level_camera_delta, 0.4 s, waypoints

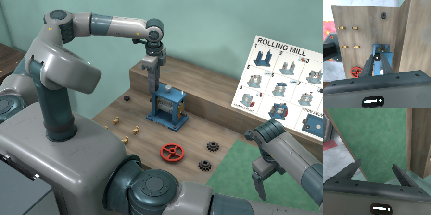R 387 890 691, 33 94 9, 82 -33 48, 120. L -21 842 1150, 0 100 0, 41 0 91, 27. Base. Camera 1008, 1 64 77, 100 -1 0

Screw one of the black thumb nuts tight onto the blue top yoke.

R500500500 L501499501500614500473 B500500500
